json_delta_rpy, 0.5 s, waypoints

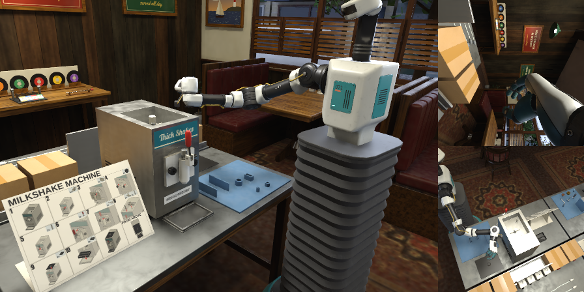R 251 -764 396, -73 -41 -55, 30 -91 29, 26, tips 15 26 124, 23 68 125, 6 68 125, -10 40 66, -21 39 60. Base. Camera 1136 622 759, -58 -73 -36, -79 61 3

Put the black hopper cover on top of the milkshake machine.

{"arm": {"position": {"x": -11.2, "y": -18.9, "z": -196.4}, "rotation": {"roll": 12.6, "pitch": -16.4, "yaw": 1.9}, "thumb": {"thumb_x": 0.0, "thumb_y": -0.3, "thumb_z": 0.0}, "index": {"index_x": 0.0, "index_y": -0.1, "index_z": 0.0}, "middle": {"middle_x": 0.1, "middle_y": 0.7, "middle_z": 0.0}, "ring": {"ring_x": 0.0, "ring_y": 0.1, "ring_z": -0.2}, "little": {"little_x": 0.1, "little_y": 0.2, "little_z": -0.4}}, "base": {"forward": 0.0, "left": -0.2, "turn_left": 0.0}}
